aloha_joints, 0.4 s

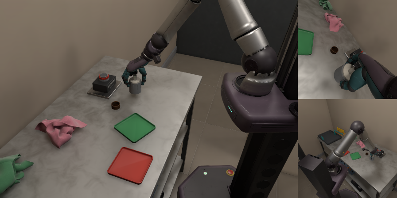R joints 48 44 11 106 78 19 -120, 498 -239 72, 0 0 -100, 100 10 0, 53, tips 15 13 124, 23 80 125, 6 81 125, -10 41 57, -21 41 52. Torso joints 729. Base. Camera 483 784 766, -4 -79 -61, -100 4 2
[0.837, 0.762, 0.192, 1.852, 1.358, 0.333, -2.096, 0.55, 0.015, 0.013, 0.124, 0.023, 0.080, 0.125, 0.006, 0.081, 0.125, -0.010, 0.041, 0.057, -0.021, 0.041, 0.052, 0.729, 0.000, 0.000, 0.000]

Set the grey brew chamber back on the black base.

[0.650, 0.764, -0.010, 1.549, 0.963, 0.623, -1.658, 0.39, 0.015, 0.028, 0.123, 0.023, 0.073, 0.124, 0.006, 0.073, 0.123, -0.011, 0.042, 0.056, -0.021, 0.041, 0.051, 0.729, 0.000, 0.000, 0.000]
